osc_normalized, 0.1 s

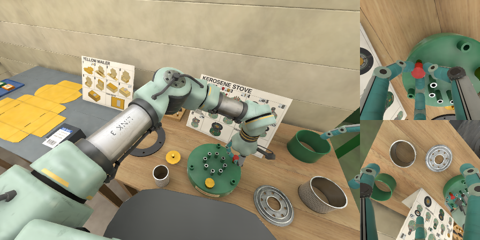R 378 -401 298, 0 0 -100, 1 100 0, 142, tips 0 -82 147, 71 41 147, -71 41 147. L 449 -157 96, 0 0 -100, -100 1 0, 18, tips 0 14 145, 16 -10 146, -16 -9 146. Base. Camera 105 12 641, 68 14 -72, 20 -98 0

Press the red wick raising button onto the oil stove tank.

[0.000, 0.000, 0.000, 0.000, 0.000, 0.000, -1.00, 0.000, 0.000, 0.000, 0.000, 0.000, 0.000, 0.000, 0.000, 0.000, -0.002, -0.001, -0.016, 0.000, 0.000, 0.000, 0.95, 0.000, 0.008, 0.006, 0.000, 0.000, 0.000, 0.000, 0.000, 0.000, 0.000, 0.000, 0.000]
